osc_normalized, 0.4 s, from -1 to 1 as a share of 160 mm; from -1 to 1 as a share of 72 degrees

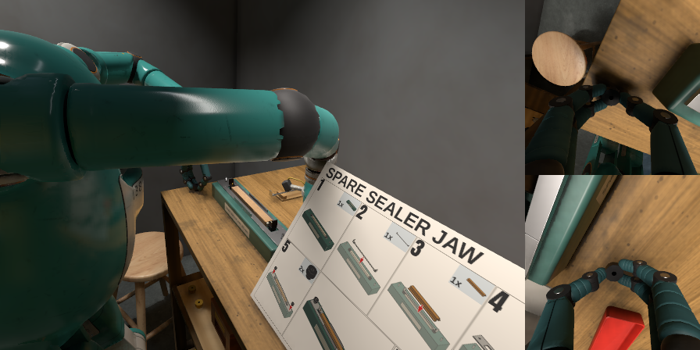R 531 -21 22, 0 -1 -100, 65 76 -1, 14, tips 0 -16 143, 12 16 146, -12 14 145. L 299 304 24, 0 0 -100, 59 -80 0, 14, tips 0 16 144, 12 -16 146, -12 -14 146. Base. Camera 185 -606 486, 31 85 -42, 95 -32 5

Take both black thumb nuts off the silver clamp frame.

[0.001, 0.003, -0.022, 0.004, -0.002, 0.000, 0.99, 0.000, 0.000, 0.000, 0.000, 0.000, 0.000, 0.000, 0.000, 0.000, 0.001, 0.001, -0.022, 0.000, 0.000, 0.000, 1.00, 0.000, 0.002, 0.007, 0.000, 0.000, 0.000, 0.000, 0.000, 0.000, 0.000, 0.000, 0.000]
